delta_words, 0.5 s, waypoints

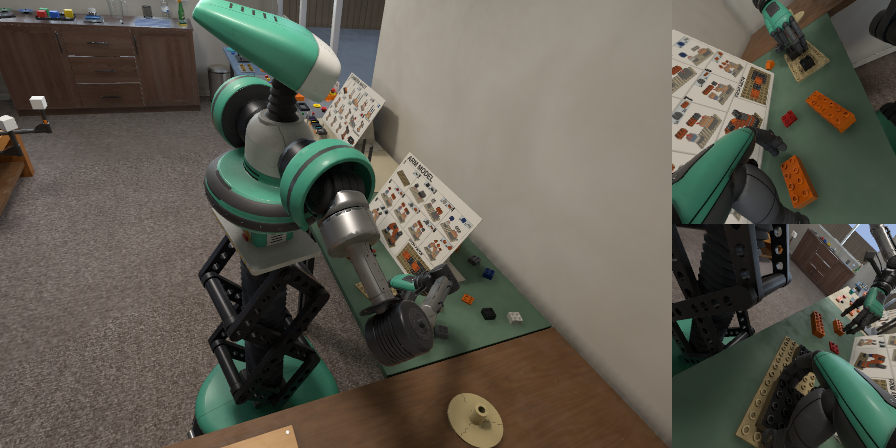R 269 858 754, -2 100 -1, -62 0 78, 58, tips 15 8 124, 23 80 125, 6 80 125, -10 43 56, -22 42 51. L 147 840 1127, -1 100 1, -72 -1 70, 84, tips 15 3 124, 23 -96 125, 7 -97 125, -10 -40 66, -21 -39 59. Base. Camera 884, 7 60 79, 99 -11 0

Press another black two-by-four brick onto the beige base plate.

R right 1 down 1 tipaway 0 open 7t500496500i500504500m500504500r500500500l500500500 L right 1 close 1t500499500i500500500m500500500r500500500l500500500 B500500500
